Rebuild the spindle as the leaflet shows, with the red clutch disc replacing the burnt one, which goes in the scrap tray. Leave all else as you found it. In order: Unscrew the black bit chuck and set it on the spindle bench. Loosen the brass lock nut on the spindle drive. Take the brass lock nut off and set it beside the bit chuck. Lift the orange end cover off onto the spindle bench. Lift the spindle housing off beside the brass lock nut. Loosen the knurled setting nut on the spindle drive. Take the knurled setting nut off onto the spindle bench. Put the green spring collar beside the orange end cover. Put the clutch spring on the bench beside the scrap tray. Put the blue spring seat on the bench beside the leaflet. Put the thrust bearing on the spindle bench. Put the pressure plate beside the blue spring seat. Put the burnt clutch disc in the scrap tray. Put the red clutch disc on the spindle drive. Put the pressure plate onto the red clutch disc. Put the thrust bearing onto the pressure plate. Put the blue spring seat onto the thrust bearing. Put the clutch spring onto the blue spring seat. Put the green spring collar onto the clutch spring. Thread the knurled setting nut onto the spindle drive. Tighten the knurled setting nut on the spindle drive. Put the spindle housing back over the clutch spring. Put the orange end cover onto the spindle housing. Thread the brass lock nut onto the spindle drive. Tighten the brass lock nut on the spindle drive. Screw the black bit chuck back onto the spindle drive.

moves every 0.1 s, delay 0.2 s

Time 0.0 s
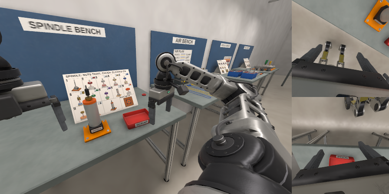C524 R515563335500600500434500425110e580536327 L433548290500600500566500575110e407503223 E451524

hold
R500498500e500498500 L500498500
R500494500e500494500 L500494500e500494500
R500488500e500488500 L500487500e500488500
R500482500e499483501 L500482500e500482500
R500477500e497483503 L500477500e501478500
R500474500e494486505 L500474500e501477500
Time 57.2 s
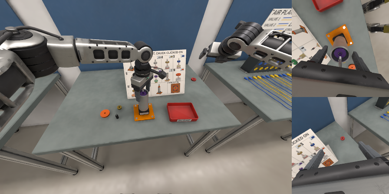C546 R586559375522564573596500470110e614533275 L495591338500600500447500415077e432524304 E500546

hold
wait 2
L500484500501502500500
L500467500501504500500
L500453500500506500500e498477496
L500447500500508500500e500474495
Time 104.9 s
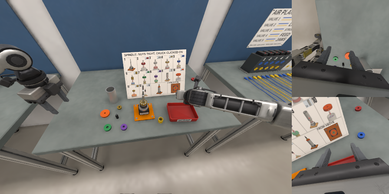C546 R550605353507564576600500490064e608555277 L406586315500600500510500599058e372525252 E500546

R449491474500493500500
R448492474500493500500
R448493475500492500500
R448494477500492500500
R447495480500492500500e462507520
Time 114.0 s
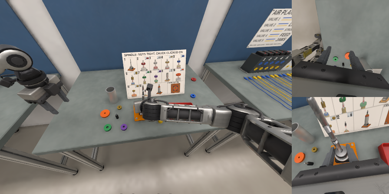C546 R495606340484564575598500521036e575571291 L406586315500600500510500599058e372525252 E500546

R499459501500502500500
R498451501500504500500
R497446501500504500500
R497447501500504500500
R498454501501503500500
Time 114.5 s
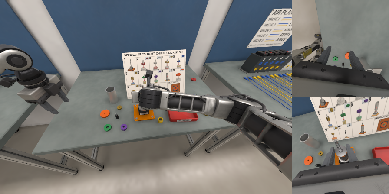C546 R494584340488565575599500515036e571562297 L406586315500600500510500599058e372525252 E500546

R502464500501503500500
R514481502500503500500
R529498505500503500500
R544510509500503500500
R553516510500504500500
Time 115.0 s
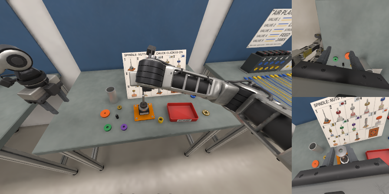C546 R500569341493564576600500510036e573555299 L406586315500600500510500599058e372525252 E500546

R554519509500504500500
R552519509500504500500
R551521509500505500500
R552523509500505500500
R552524509500504499500
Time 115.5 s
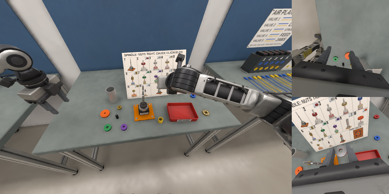C546 R528579346498564576600500502036e598558285 L406586315500600500510500599058e372525252 E500546

R551524510500504499500
R550524509500504500500
R550524509500504500500
R551525509500504500500
R552527509500505500500
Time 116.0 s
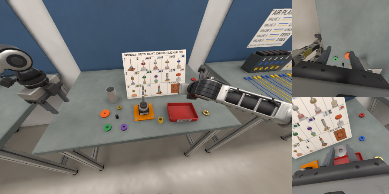C546 R556593352504564576600500494036e613556269 L406586315500600500510500599058e372525252 E500546

R550527508500505500500
R547528508500504500500
R546529508500504500500
R545531508500504500500
R538534507500504500500
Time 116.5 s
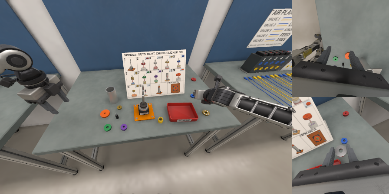C546 R583608356510565576599500486036e619554259 L406586315500600500510500599058e372525252 E500546

R529535506500504500500
R515530503
R504521501
R500512500
R500506499500501500519
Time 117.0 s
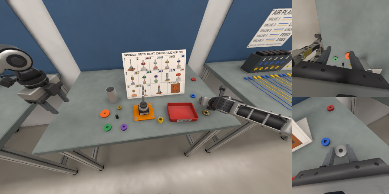C546 R596624359514565575598500482036e617559259 L406586315500600500510500599058e372525252 E500546

hold
R500501500500500500500
hold
hold
hold
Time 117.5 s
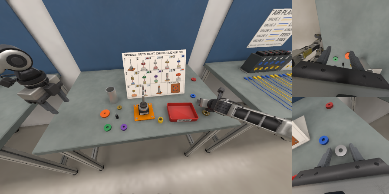C546 R596626359515565575598500481055e617560259 L406586315500600500510500599058e372525252 E500546

R500492500500500500509
R498485499500499500500
R489478495500498500500
R476475490500496500500
R464476486500495500500
R456480483500495500500
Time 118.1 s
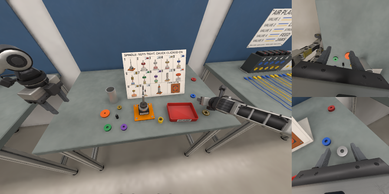C546 R592619357513565575599500483064e619556257 L406586315500600500510500599058e372525252 E500546

R453484482500495500500
R452486483500495500500
R451488484500495500500
R450490484500495500500
R450492483500495500500
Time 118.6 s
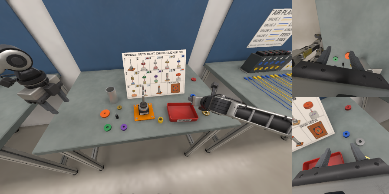C546 R568609348506564576600500493064e617558260 L406586315500600500510500599058e372525252 E500546

R450493482500494500500
R450495482500494500500
R450496483500495500500
R450496484500495500500
R450496485500495500500
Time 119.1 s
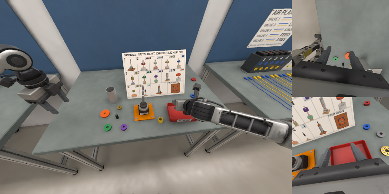C546 R541605339498564577600500503064e607567269 L406586315500600500510500599058e372525252 E500546

R449497487500495500500e465514523
R448497489500495500500
R448499491500495500500
R450501494500495500500
R457504502500495500500
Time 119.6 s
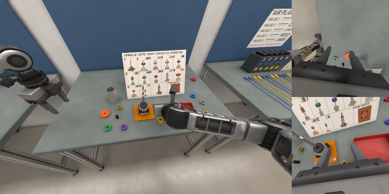C546 R513603331491564576599500512064e587576281 L406586315500600500510500599058e372525252 E500546

R466507511500495501500
R478511520500496501500
R489513526
R496509519500499500500
R499504508500499500500
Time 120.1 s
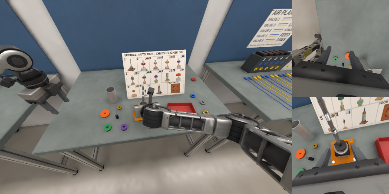C546 R495607337485564575598500520064e574577286 L406586315500600500510500599058e372525252 E500546

hold
hold
hold
R500500500500500500464
hold
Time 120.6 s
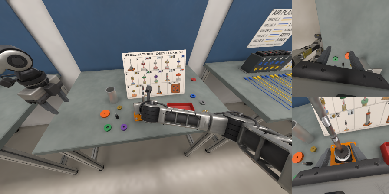C546 R494609340484564575598500520064e574577286 L406586315500600500510500599058e372525252 E500546

hold
hold
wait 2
R499486499500501500500
R499471499500502501500
R498459499499503501500
